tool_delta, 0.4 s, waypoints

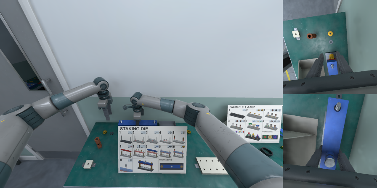R -27 630 508, 0 100 0, 1 0 100, 50. L -235 525 508, 0 100 0, 0 0 100, 46. Base. Camera 1554, 0 55 84, 100 0 0

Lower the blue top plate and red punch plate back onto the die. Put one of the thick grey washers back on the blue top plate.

R500500504500500499526 L501500500500500500500 B500500500
